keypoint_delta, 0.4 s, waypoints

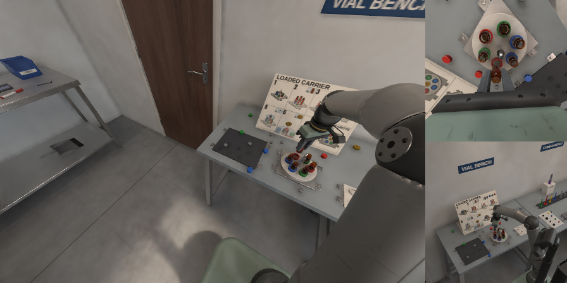R 390 462 407, 0 100 5, -97 1 -24, 23. Base. Camera 557, 0 72 69, 100 0 0

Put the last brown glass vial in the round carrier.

R498510499491500499508499503 B500500500
